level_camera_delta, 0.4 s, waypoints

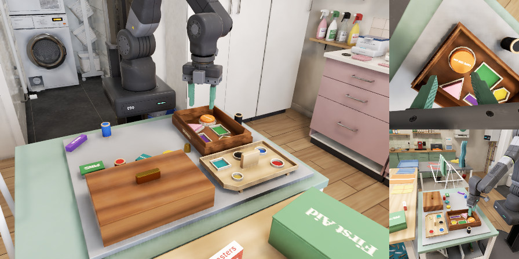R 29 346 809, 1 100 0, 95 -1 -33, 53. Base. Camera 435, 1 48 88, 100 -2 0

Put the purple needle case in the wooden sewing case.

R349484442500497501477 B500500500
